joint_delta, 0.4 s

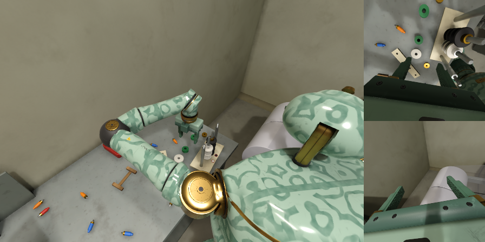R joints 26 4 13 144 148 106 145, 520 -341 1008, 92 -20 -34, -21 -98 2, 110. L joints 114 54 -95 122 -117 110 -4, 435 220 955, 0 0 -100, -60 -80 0, 65. Torso joints 241. Base. Camera -115 312 1594, 72 -8 -69, -11 -99 1

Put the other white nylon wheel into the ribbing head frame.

R500500500500499500500500 L396573450515424395497500 B500500500
